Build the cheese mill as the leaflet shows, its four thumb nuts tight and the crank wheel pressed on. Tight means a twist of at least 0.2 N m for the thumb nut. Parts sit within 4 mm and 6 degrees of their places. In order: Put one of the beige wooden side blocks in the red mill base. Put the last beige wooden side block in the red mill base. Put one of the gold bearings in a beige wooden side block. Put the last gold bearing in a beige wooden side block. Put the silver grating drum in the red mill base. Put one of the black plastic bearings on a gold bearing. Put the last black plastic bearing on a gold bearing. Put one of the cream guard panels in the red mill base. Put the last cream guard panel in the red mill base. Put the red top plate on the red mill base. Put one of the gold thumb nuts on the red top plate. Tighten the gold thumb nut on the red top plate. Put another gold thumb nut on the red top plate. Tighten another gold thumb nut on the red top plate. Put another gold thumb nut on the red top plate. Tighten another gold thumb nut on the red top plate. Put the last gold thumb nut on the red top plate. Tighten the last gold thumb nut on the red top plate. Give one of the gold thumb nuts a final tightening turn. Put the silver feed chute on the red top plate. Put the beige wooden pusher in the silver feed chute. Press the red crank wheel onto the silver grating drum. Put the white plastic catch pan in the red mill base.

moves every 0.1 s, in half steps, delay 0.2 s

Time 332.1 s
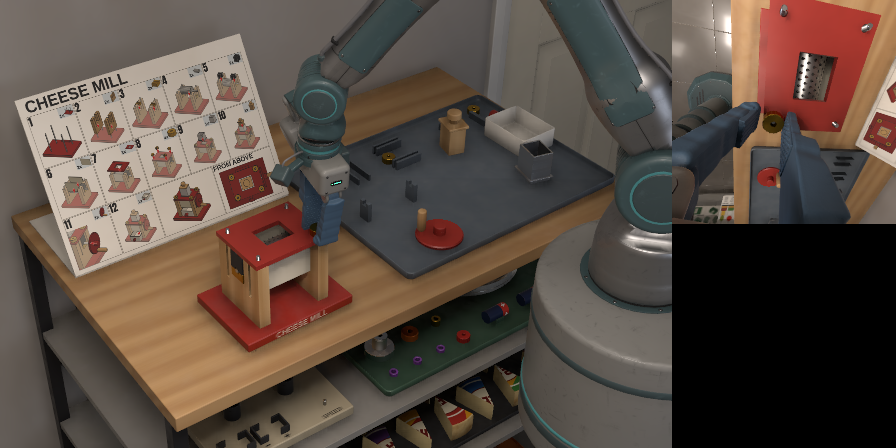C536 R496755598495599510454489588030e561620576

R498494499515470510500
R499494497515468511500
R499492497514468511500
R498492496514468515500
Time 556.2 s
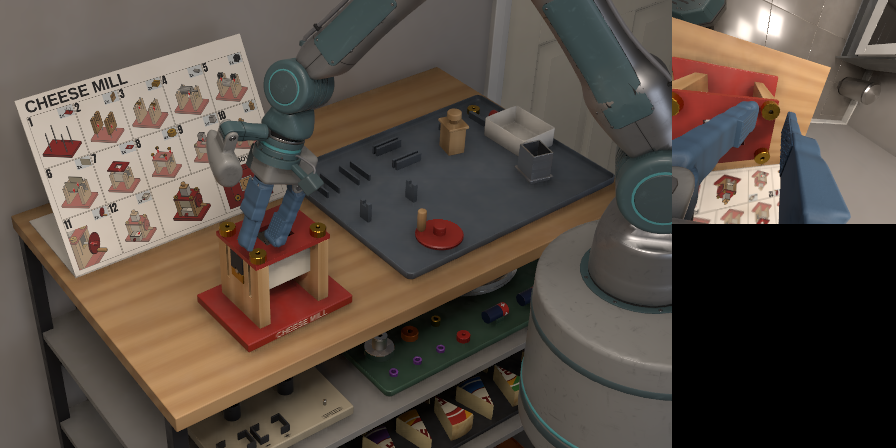C536 R472746577470594483421466450033e560621574

hold
R514496517501504498500
R526496539502506496500
R541496565502510496500
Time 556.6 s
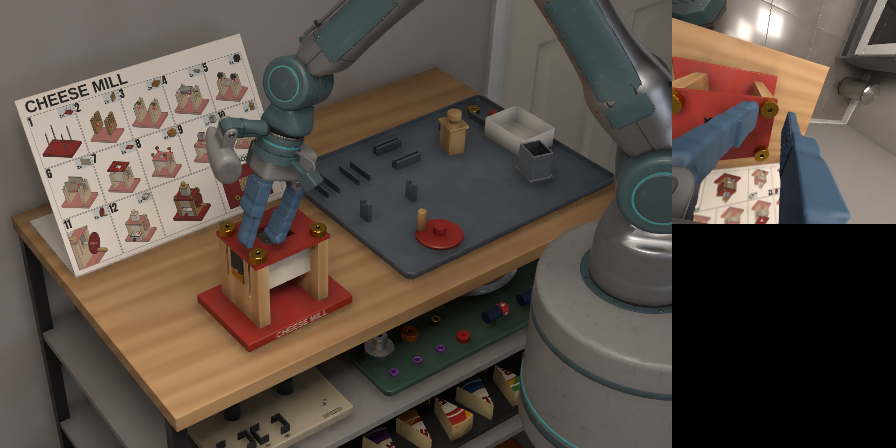C536 R472746578471594483420466451033e560621575

R551496582502512495500
R555496591502514494500
R557498589503514493500
R558498590503514493500
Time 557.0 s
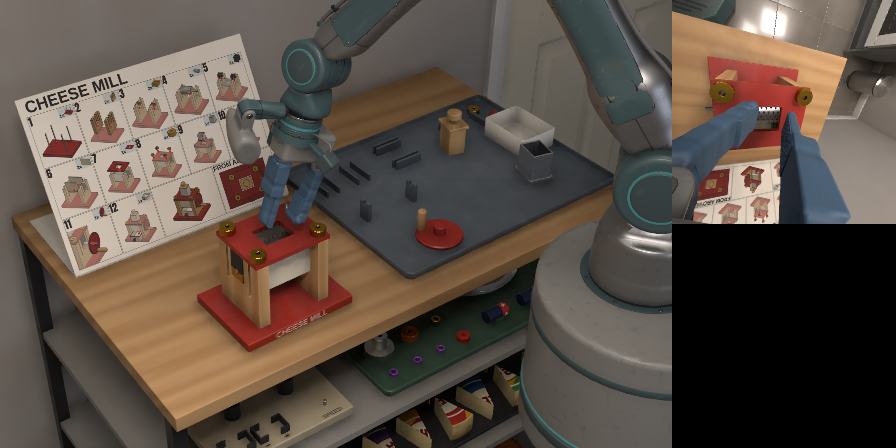C536 R481746594473595486415469457033e565619580

R557494592505514493500
R556494592504514493500
R556496590502514492500
R556496589502514492500
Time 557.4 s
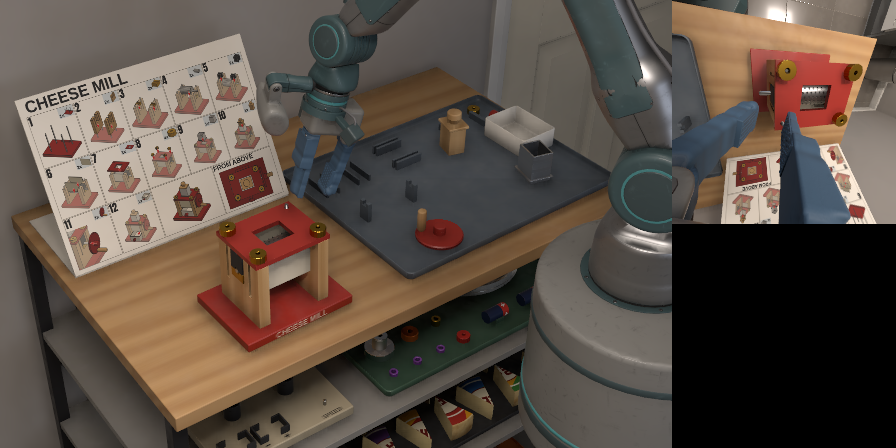C536 R493745613476597490410474465033e570618587

R557498589504514493500
R557500590503514495500
R556504590503514497500
R554508592501512496500
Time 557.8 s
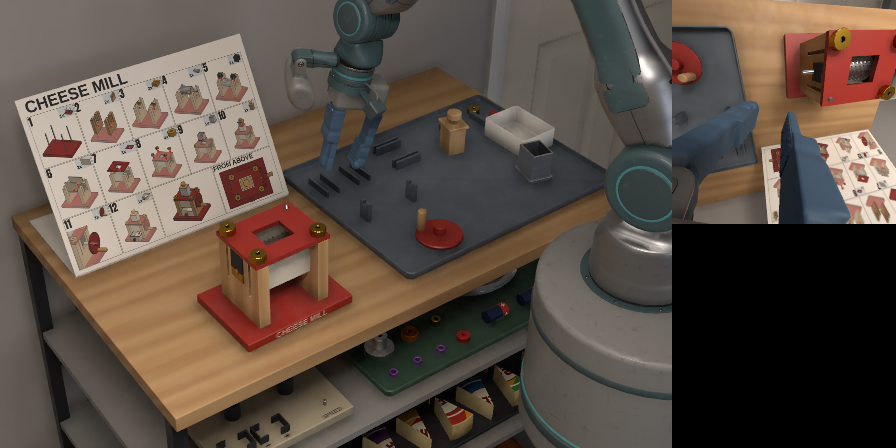C536 R504745631479598494406478474033e574618594

R554510590501512496500
R555508591503512494500
R555506590503514494500
R554506589502514496500
